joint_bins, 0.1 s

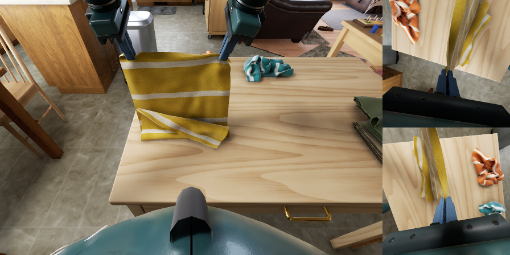R joints 117 27 -107 84 -71 71 -38, 554 -82 1064, 26 21 -94, 96 0 26, 3. L joints 110 35 -96 87 97 -84 -39, 554 154 1064, 27 -8 -96, -96 0 -27, 3. Torso joints 356. Base. Head 0 48. Camera 108 0 1282, 67 0 -74, 0 -100 0

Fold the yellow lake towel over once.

133 128 131 127 128 131 128 0 133 127 131 127 128 125 128 1 128 128 128 128 128 128
